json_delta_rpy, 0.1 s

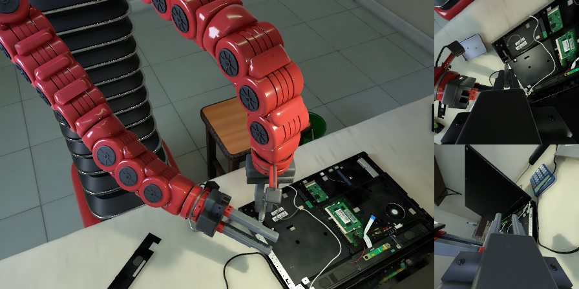R 761 172 112, 77 61 -16, 13 -40 -91, 24. L 693 200 122, 1 -1 -100, 41 91 -1, 10. Camera 1018 -49 763, -60 27 -75, 43 91 -1

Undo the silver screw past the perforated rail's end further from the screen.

{"left": {"rotation": {"roll": -0.1, "pitch": 0.0, "yaw": 2.7}, "grip": 0.00}}
